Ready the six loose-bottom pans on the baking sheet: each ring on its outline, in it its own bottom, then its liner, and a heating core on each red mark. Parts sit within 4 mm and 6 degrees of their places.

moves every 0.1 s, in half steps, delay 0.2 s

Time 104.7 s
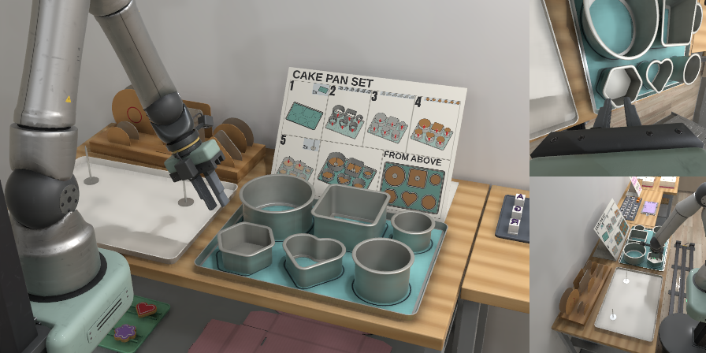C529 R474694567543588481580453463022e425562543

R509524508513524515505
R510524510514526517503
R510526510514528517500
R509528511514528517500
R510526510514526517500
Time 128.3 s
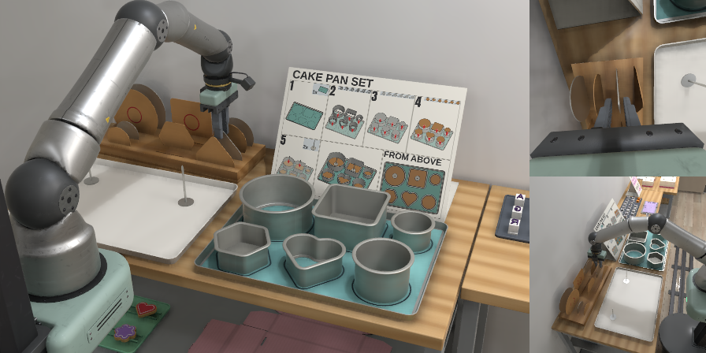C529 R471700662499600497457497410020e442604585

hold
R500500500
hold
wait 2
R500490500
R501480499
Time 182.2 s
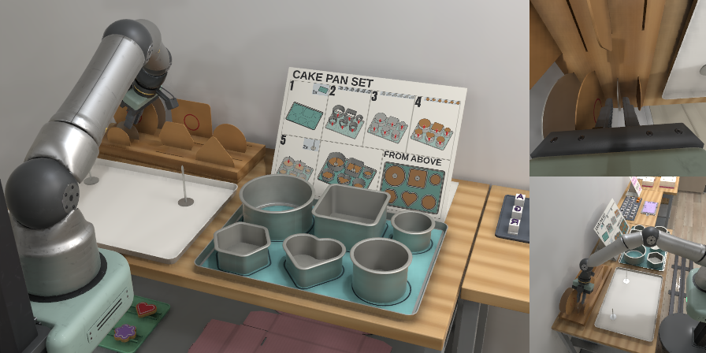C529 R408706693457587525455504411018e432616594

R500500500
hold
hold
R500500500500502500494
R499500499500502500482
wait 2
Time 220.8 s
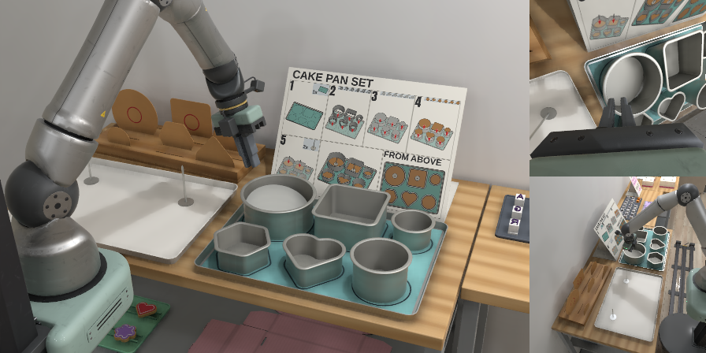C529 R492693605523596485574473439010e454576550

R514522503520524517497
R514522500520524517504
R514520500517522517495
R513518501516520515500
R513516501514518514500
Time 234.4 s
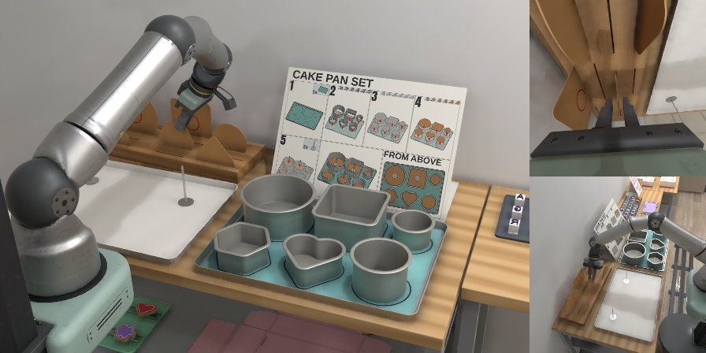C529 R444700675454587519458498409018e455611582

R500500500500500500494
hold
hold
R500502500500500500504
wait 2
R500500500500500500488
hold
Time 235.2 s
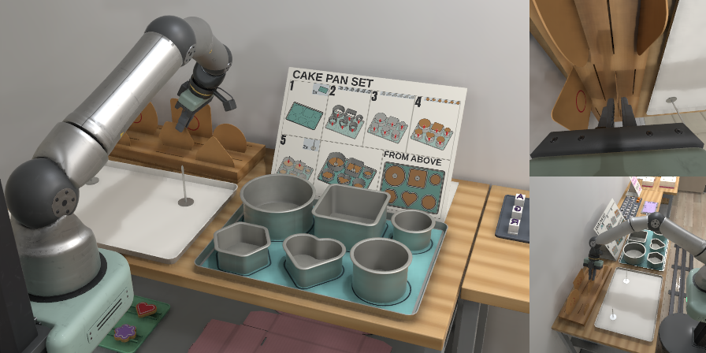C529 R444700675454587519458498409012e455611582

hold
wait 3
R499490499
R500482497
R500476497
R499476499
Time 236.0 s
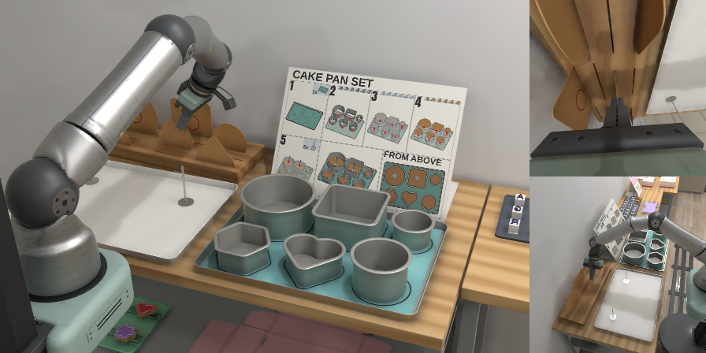C529 R444698675454587519458498409000e455609581

R499476499
R500472500e501488493
R500458500
R501446501
R501440504
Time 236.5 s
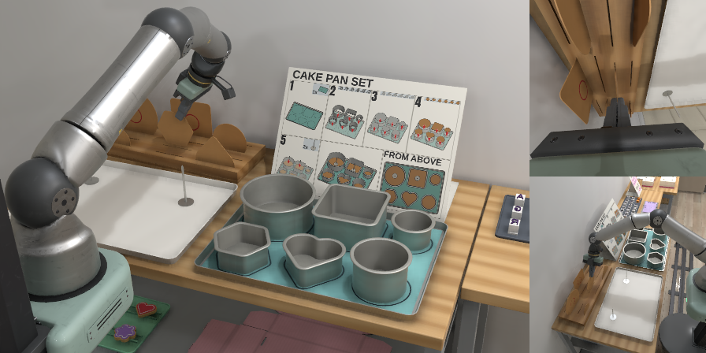C529 R444688674454587519458498409000e454605579

R503440503
R504444487496494499500
R506452472492486497500
R511470455489478497500
R515484442487472496500
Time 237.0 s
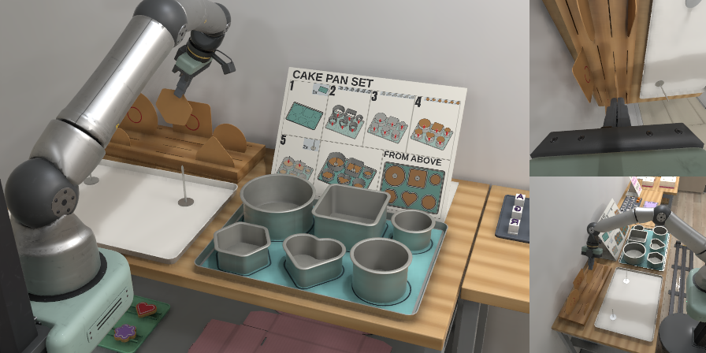C529 R445674672454588514463496407000e452599577

R517488435484470496500
R517490432483470494500
R519490432483470494500e506490489
R519490432483468494500
R521492431484468493500
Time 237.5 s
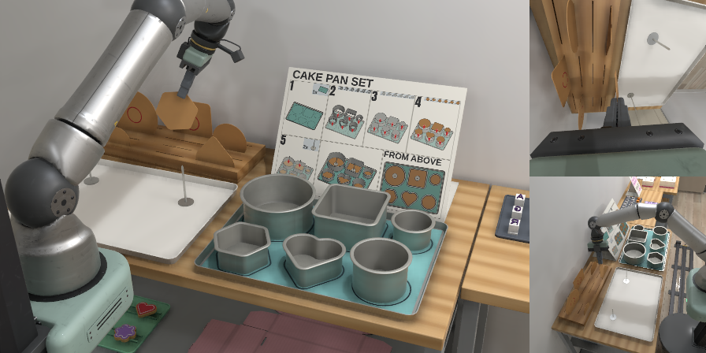C529 R449670654458590490489483402000e452595574

R518496431486470492500
R518496431484470490500
R518498433486468489500
R517500435486468489500
R519502432487470487500
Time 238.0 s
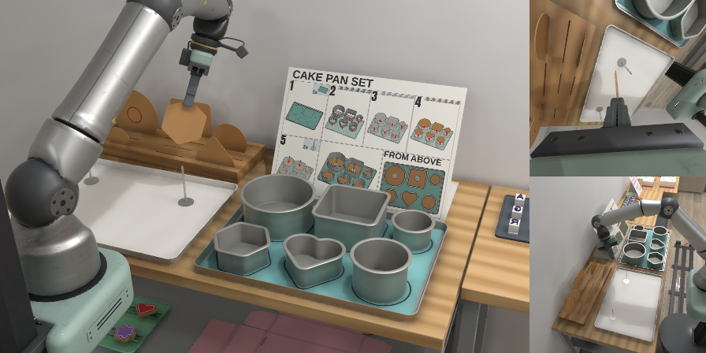C529 R455669634475590465519469407000e451589569

R519504435489470489500
R518504442489472489500e493478479
R511504466493482493500
R504502490497494497500
hold
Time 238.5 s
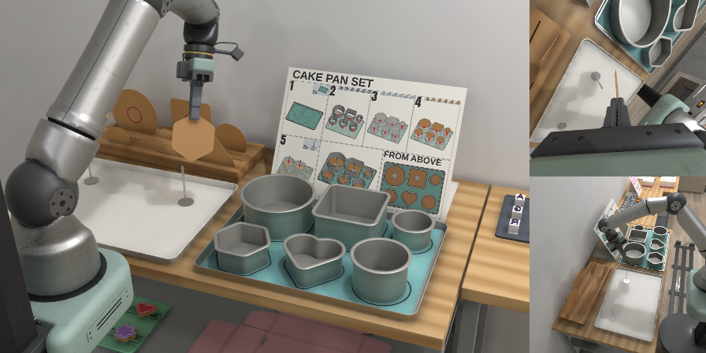C529 R459670620492588453535459416000e448583564

hold
R510506473494488494500
R518512445491474489500
R518510436491470486500
R518506436490470487500
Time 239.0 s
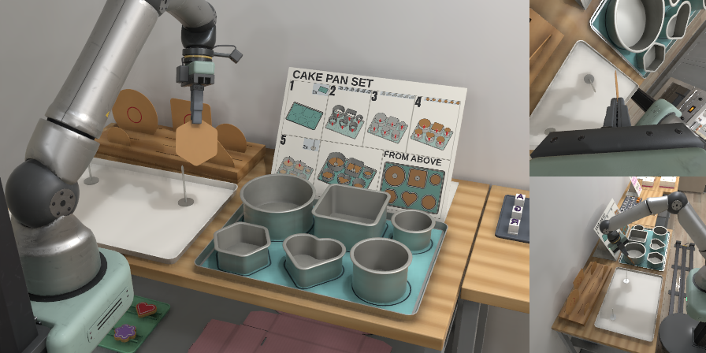C529 R462672612503586449543453423000e446580562

R517508438490470487500
R517510438490470484500
R517510438491470483500
R518510439493470484500
R517512438494470486500
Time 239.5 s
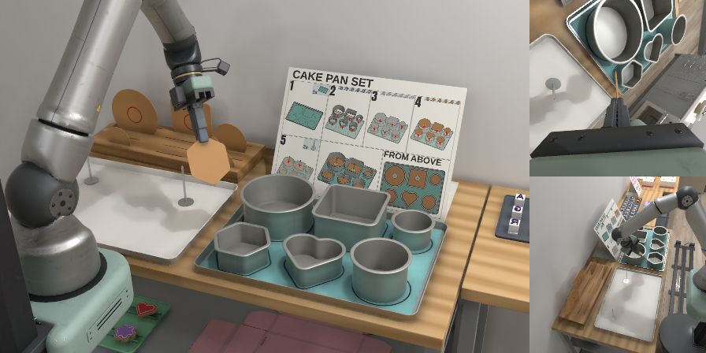C529 R466674596528580446554441440000e440572555

R517514438494470486500
R517514438494470483500e481480470
R515514439496470484500
R514514443497470486500
R512516448499472484500
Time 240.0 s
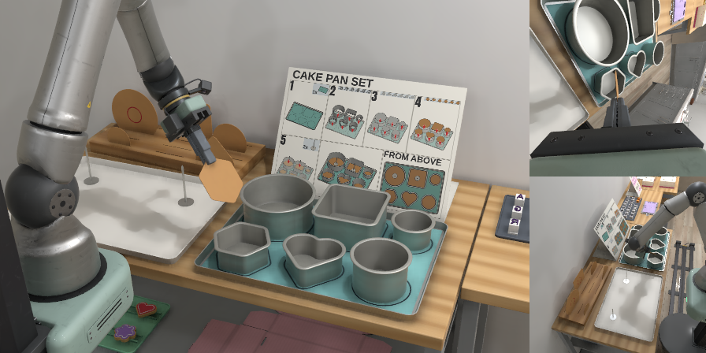C529 R471678579554571455559430460000e434566547

R511520455500476486500
R513522462499480490500
R514524469499486493500
R515526473500490494500
R517532480499494496500
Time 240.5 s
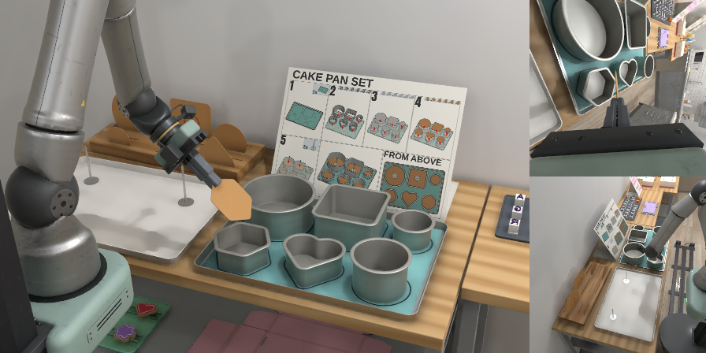C529 R475684567570564467558423474000e432564545

R515534487
R513528496500500500500
R508518497
R504510499
hold
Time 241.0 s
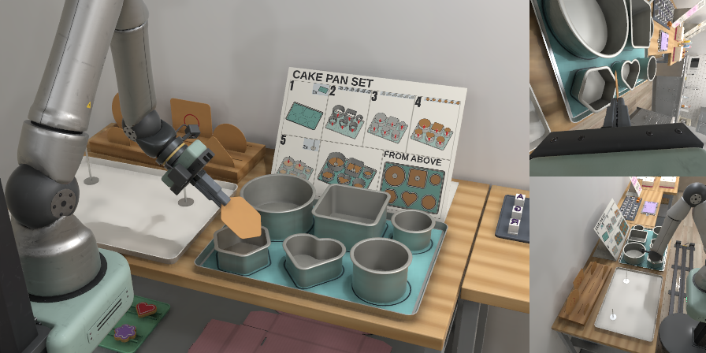C529 R479692564572562469557422476000e437568550

hold
hold
R501506501
R503514500501500499500
R503520500
R501522501
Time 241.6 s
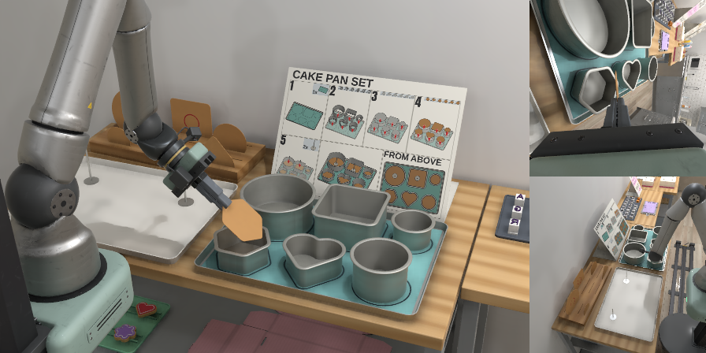C529 R479693564572562469557422476000e438570552

R500524503
R500524500
R499524499
R500526500
R503526500e521522518
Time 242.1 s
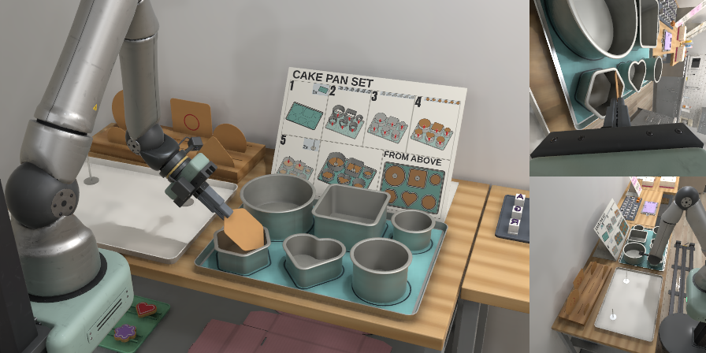C529 R479699564572562469557422475000e441575558

R503524500
R501520501
R499516501
hold
R500502500
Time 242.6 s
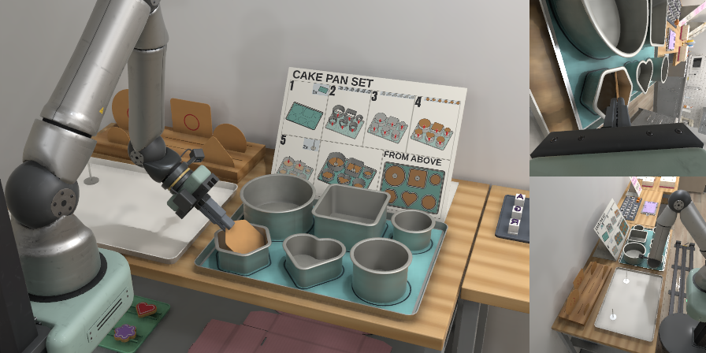C529 R479705564572562469557422475000e445580563

hold
hold
R499500499
R497500497
R497500497
R497500497
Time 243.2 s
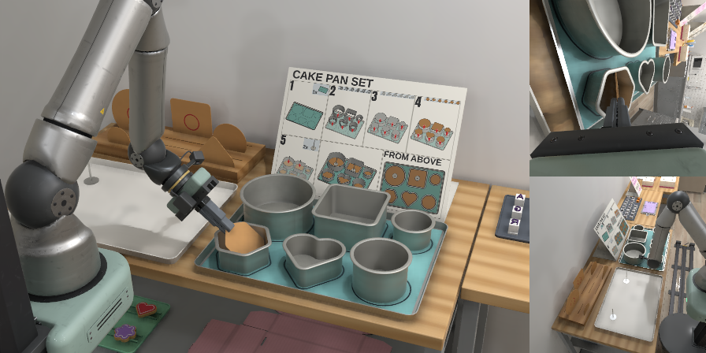C529 R479706564572562469557422475000e445580563

hold
hold
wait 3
R503498500500502500514
R503498500501502501507
R503500500501500504500
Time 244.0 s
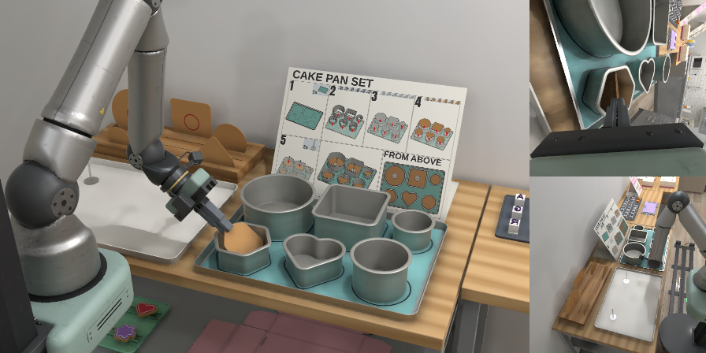C529 R479706564572562469557422475015e445580563

R500500500503498508500
R499500501507500516500
R499502501510500521504
R499504501511500523500
R497502503510500524500
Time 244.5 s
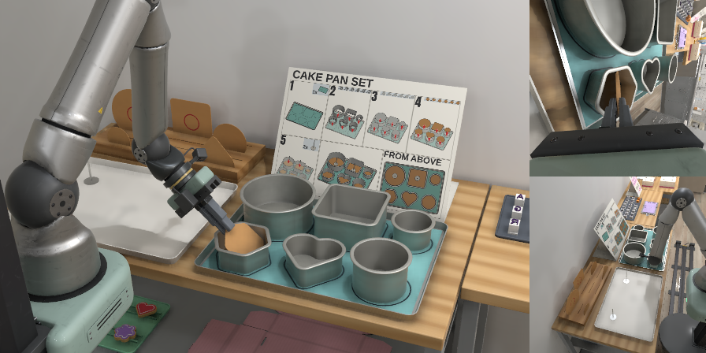C529 R479706564564571472565430471007e446576556

R497502500509500520500
R497500500507500516500
R494494503504500510500
R490486504503500506500
R489482506
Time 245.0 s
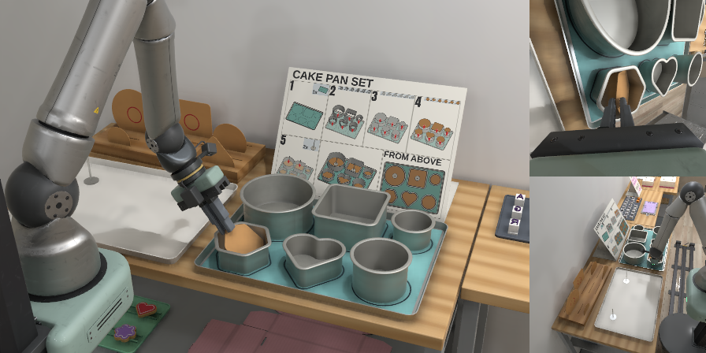C529 R478706564551583478576444467007e446571547

R489478506500500503504
R490472504501500504500
R492468503503500508505
R492464503507500513500
R492464503509500514500
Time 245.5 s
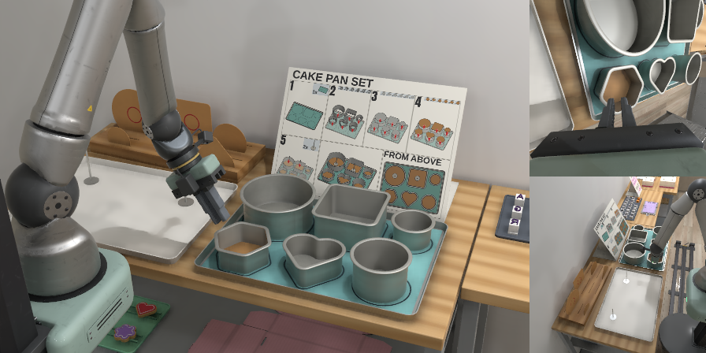C529 R475698566546586480579450466016e440565541

R493472501506500511500
R496482501501500507500
R499492501
R500496500501500501505
hold
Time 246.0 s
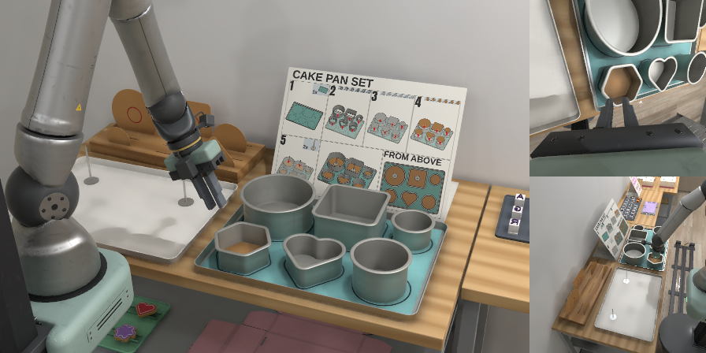C529 R473692566540590483583457464016e435560532

R500500500500500500497
hold
hold
hold
hold
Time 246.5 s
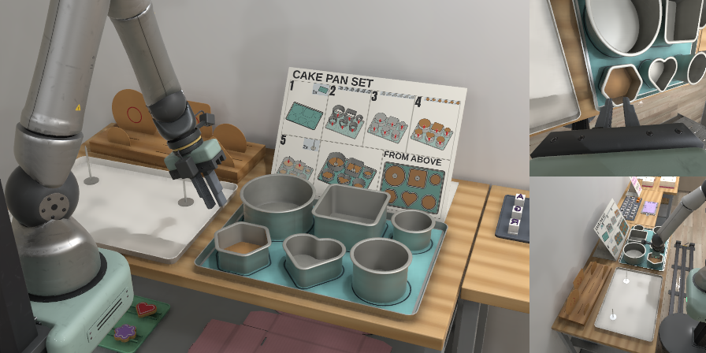C529 R473692566540590484583457464018e435560532

R499498507501504501500
R499494516500510503500
R499492524501516504500
R497492534504522504500
R495490545507528504500
R493486555506532506500
